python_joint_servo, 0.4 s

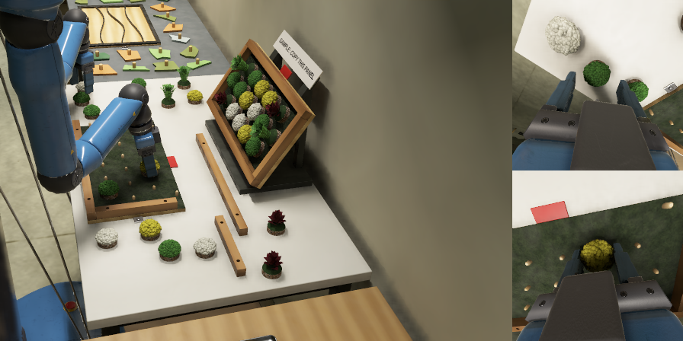R joints -50 -1 106 -8 -99 48, 340 50 42, 17 0 -99, 0 -100 0, 53. L joints 70 0 110 0 -110 -39, 200 539 67, 0 0 -100, 50 -86 0, 72. Torso joints 735. Base. Camera 99 -1417 1027, 30 78 -55, 95 -31 8
right.servo_j([-0.873, -0.018, 1.850, -0.132, -1.721, 0.844])
right.gripper.move(0.053)
left.servo_j([1.216, -0.006, 1.928, 0.000, -1.922, -0.688])
left.gripper.move(0.072)
torso.move(0.735)
base.move(0.000, 0.000, 0.000)

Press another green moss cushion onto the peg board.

right.servo_j([-0.875, -0.019, 1.843, -0.131, -1.710, 0.848])
right.gripper.move(0.039)
left.servo_j([1.216, -0.005, 1.928, 0.000, -1.923, -0.689])
